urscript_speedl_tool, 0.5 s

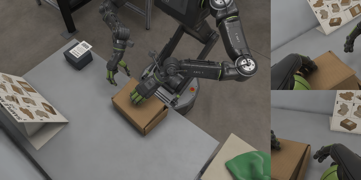R -91 911 635, 34 87 -36, -80 6 -60, 71, tips 15 4 125, 24 90 126, 6 90 125, -10 40 66, -21 39 59. L -1 903 544, -22 96 18, 78 7 62, 77, tips 15 0 125, 21 -90 125, 5 -93 125, -12 -92 122, -28 -88 110. Base. Camera 1801, -2 85 53, 100 2 0

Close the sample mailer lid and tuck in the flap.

speedl(in_tool([0.000, 0.000, 0.000, 0.00, 0.00, 0.00]), a=5) # right
rq_move(67) # right
set_thumb([0.000, 0.000, 0.000]) # right
set_index([0.000, 0.000, 0.000]) # right
set_middle([0.000, 0.000, 0.000]) # right
set_ring([0.000, 0.000, 0.000]) # right
set_little([0.000, 0.000, 0.000]) # right
speedl(in_tool([-0.001, 0.003, 0.005, 0.03, 0.00, -0.01]), a=5) # left
rq_move(56) # left
set_thumb([0.000, 0.002, 0.000]) # left
set_index([0.000, 0.000, 0.000]) # left
set_middle([0.000, 0.000, 0.000]) # left
set_ring([0.000, 0.000, 0.000]) # left
set_little([0.000, 0.000, 0.000]) # left
set_base([0.000, 0.000, 0.000])
